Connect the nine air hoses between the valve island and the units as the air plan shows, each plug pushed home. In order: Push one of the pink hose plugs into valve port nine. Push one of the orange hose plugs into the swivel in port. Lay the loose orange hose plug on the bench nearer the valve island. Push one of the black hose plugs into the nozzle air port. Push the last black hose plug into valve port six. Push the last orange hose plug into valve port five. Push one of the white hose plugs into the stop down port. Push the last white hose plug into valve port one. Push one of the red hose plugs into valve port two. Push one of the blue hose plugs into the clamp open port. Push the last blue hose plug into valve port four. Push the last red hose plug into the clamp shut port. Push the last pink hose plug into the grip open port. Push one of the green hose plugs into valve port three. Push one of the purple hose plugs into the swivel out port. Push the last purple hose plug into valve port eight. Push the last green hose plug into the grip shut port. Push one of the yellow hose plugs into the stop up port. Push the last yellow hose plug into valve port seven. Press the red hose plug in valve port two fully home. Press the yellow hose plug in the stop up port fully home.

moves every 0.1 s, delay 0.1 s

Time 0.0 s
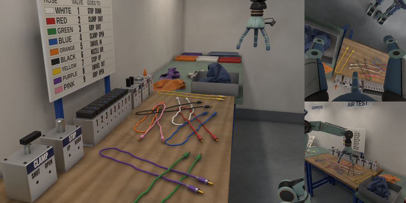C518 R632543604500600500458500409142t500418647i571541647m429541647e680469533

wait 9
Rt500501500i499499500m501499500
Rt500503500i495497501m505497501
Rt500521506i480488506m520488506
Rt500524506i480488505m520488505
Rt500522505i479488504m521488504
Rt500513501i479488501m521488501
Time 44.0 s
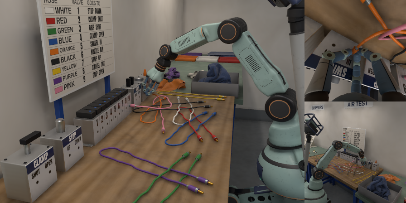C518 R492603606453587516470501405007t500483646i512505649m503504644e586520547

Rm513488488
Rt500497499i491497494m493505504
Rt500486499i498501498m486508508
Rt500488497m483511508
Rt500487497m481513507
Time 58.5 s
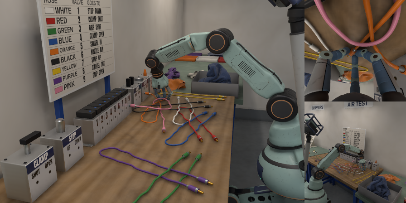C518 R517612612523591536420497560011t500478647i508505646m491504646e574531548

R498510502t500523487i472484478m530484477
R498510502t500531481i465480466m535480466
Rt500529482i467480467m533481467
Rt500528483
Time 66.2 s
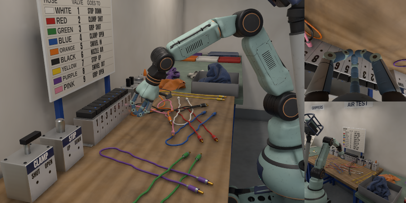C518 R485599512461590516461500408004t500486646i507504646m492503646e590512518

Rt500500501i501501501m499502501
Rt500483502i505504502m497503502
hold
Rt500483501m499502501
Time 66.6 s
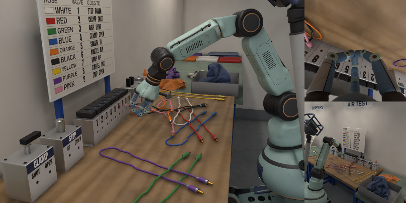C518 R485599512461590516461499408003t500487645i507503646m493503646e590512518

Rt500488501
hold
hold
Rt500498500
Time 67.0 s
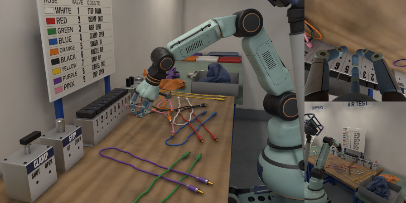C518 R485599512461590516461499408020t500467647i510506646m492505647e590512518

hold
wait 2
R502496501500504500500
R505492502500510499500
R507491503499521498500
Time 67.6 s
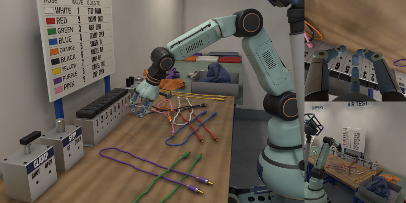C518 R486598512461591518457499410021t500466647i510506646m492505647e590512518

R508492504498532498500
R508494504498539498500
R508495505498541498500
R508497506497542498500
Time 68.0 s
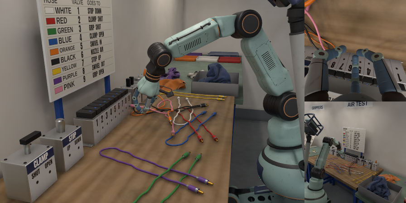C518 R490594514476592530420499441021t500466647i510506646m492505647e585515515

R508497507496542499500
R508497507497542499500
R509498507497542499500
R509499508497542500500
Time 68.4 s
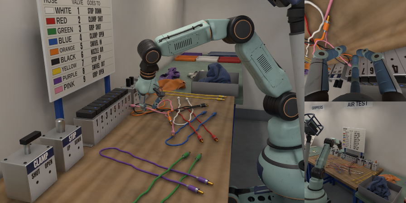C518 R494593517499594534400499500021t500466647i510506646m492505647e578520514

R510498509497542501500
R511499508497541502500
R511499508497541502500
R512499508497542503500
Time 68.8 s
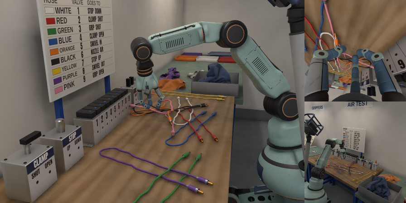C518 R500592520515596524419498559021t500466647i510506646m492505647e575522517

R513499508498542503500
R514499507499542503500
R513499506499541503500
R514500506499542503500
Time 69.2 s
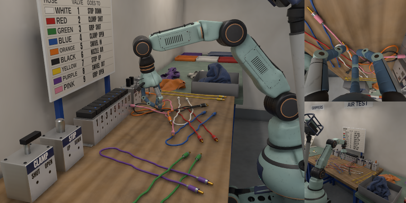C518 R505592523521597510470497595021t500466647i510506646m492505647e578519521

R515500506500542503500
R515500505501542503500
R515500504501542503500
R515501504502542503500
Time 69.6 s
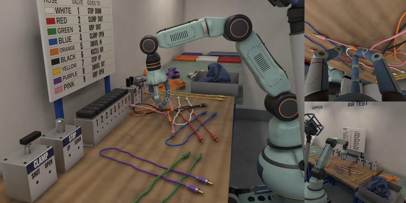C518 R512592525518598497532497595021t500466647i510506646m492505647e586514524

R515502504502541503500
R515503503503541503500
R515504502503541502500
R514506502503538501500
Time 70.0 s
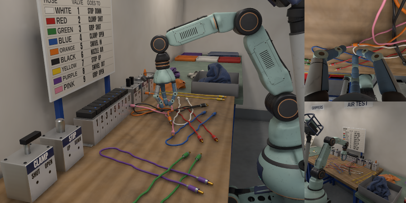C518 R517593526511599492577497564021t500466647i510506646m492505647e594510525

R512508502503532501500
R509510502502520500500
R506511501501509500500
R502507501500503500500
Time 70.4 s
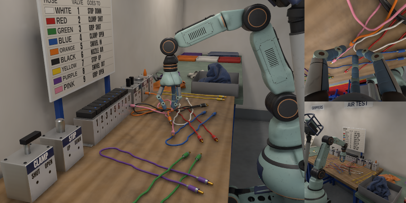C518 R522597527506599492598496521021t500466647i510506646m492505647e601507525

R501502500
hold
hold
hold
R499509500500499500500
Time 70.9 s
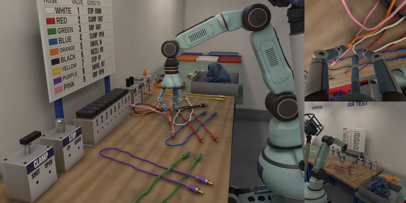C518 R523599527505599491598496520021t500466647i510506646m492505647e601507525

R498516499500498500500
R499512499
hold
hold
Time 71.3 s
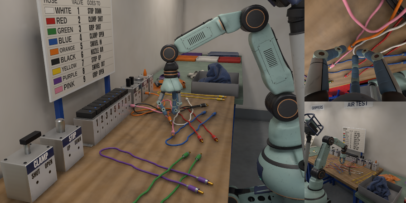C518 R522603527506599491598496522021t500466647i510506646m492505647e599508525

hold
hold
R499504501
R498507502
R498510502
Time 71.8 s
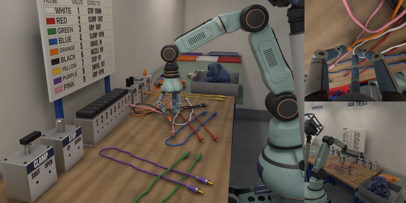C518 R522603527505599491598497522021t500466647i510506646m492505647e598508525

R500511501
R500509500
R500505500
R500502500
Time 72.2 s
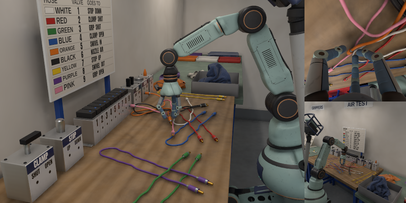C518 R522608528506599491598496522021t500466647i510506646m492505647e596509525

hold
hold
Rt500507500i498499500
Rt500513500
Rt500513500
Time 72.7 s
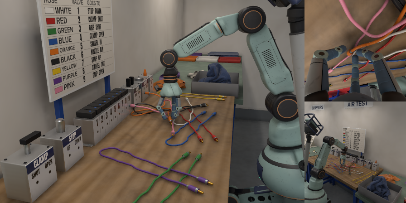C518 R522608528506599491598496522018t500470647i510505646m492505647e596509525

Rt500513500
Rt500513500
Rt500509496i489494494m512493494
Rt500520488i474484482m527483481
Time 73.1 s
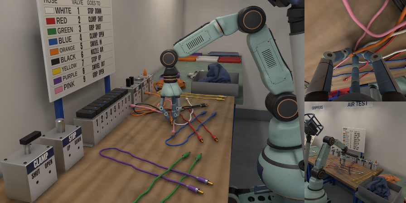C518 R522608528505599491598497522010t500482648i508506647m492506647e596509525

Rt500524484i469481475m532480474
Rt500522488i473484480m527483479
Rt500520490i475486482m525484481
Rt500518490i477487483m523485482
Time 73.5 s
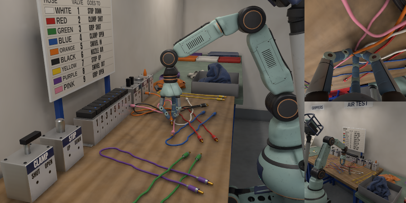C518 R522608528505599491598496522005t500483647i506503646m495505647e596509525

Rt500517491i478488485m521486484
Rt500516492i480489486m519487485
Rt500515493i481490488m518488487
Rt500514493i482490488m517488488
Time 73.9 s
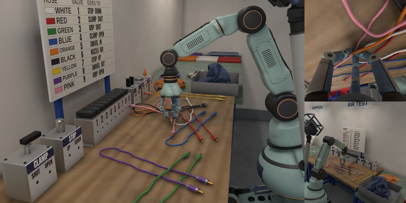C518 R522608528505599491598496522005t500482647i507503647m495504647e596509525

Ri483491489m517489488
Rt500513494m516489489
Ri483491490
Ri484491490
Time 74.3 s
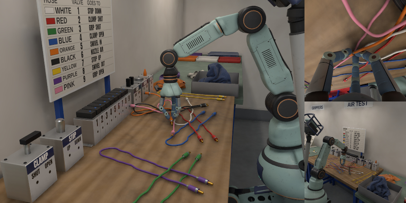C518 R522608528505599491598496522006t500482647i507503647m495504647e596509525

Rt500513494m515490490
Ri484492490
Rt500512494
Ri485492491m514491491
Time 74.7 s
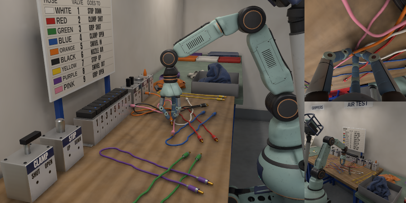C518 R522608528505599491598496522006t500482647i507503647m495504647e596509525

Rt500512495
hold
hold
hold
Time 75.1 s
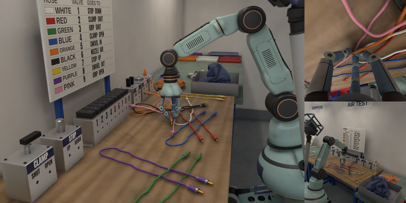C518 R522608528505599491598496522006t500481647i507503647m495504647e596509525

hold
R495498494496504500500t500511495i486493492m513491492
R490496488492507501500i487493492
R489496485490508501500
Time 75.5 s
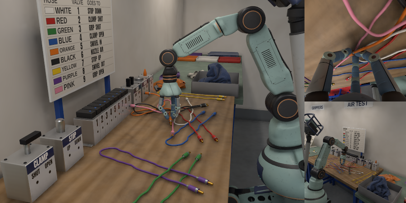C518 R520607525504599486599498517006t500481647i507503647m495504648e595509526

R489496484489509501500m512492492
R484498483488508500500t500510495i488494493
R479500481486507500500
R476501479485507500500t500510496m511492493
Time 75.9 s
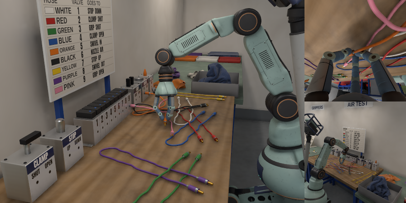C518 R513606517502595468600500505006t500481647i507503647m495504648e590512527

R476502479485507500500i487494493m512492492
R478503479488504500500t500512495i486493492m513491491
R480503478490502500500m513492491
R481503476492501501500t500511495i487494492m512492492
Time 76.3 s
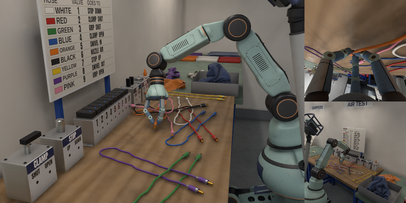C518 R503607507500587451600499499006t500481648i507503647m495504647e582517528

R482503478493500501500i488494493
R489501487t500510495
R496501496m511493493
Rt500510496
